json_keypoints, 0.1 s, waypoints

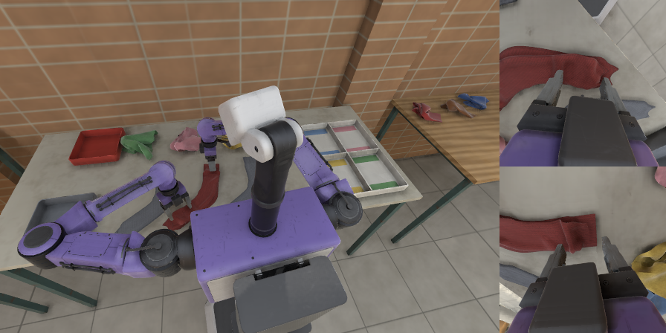R 548 70 854, 1 0 -100, 99 -13 1, 70. L 327 236 853, -12 -6 -99, -45 89 0, 72. Base. Camera -184 112 1667, 62 -19 -76, -26 -96 3
{"right": {"points": [547.2, 70.0, 973.8, 503.1, 76.3, 853.5, 592.8, 64.5, 854.0]}, "left": {"points": [342.0, 243.9, 971.4, 306.4, 277.5, 852.6, 347.8, 195.2, 852.6]}, "base": [0.0, 0.0, 0.000]}

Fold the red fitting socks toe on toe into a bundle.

{"right": {"points": [545.6, 65.4, 1007.6, 501.0, 71.7, 887.6, 590.7, 60.2, 887.7]}, "left": {"points": [350.8, 241.8, 1003.6, 311.7, 274.1, 885.5, 353.1, 191.9, 885.2]}}
